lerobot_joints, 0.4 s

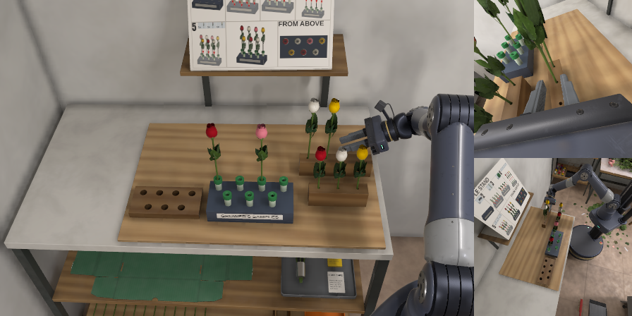R joints 49 66 62 -113 -79 53, 569 -286 933, 63 65 -43, 72 -69 0, 28. Torso joints 529. Base. Camera -80 624 2014, 55 -42 -72, -65 -76 -5
{"j1.pos": 49.5, "j2.pos": 66.0, "j3.pos": 62.0, "j4.pos": -113.4, "j5.pos": -78.8, "j6.pos": 53.0, "grip.pos": 26, "t1.pos": 528.8, "forward.pos": 0.0, "left.pos": 0.0, "turn_left.pos": 0.0}

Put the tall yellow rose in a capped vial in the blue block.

{"j1.pos": 48.7, "j2.pos": 65.9, "j3.pos": 62.5, "j4.pos": -112.7, "j5.pos": -77.9, "j6.pos": 52.9, "grip.pos": 26, "t1.pos": 528.8, "forward.pos": -0.1, "left.pos": -0.2, "turn_left.pos": 0.0}
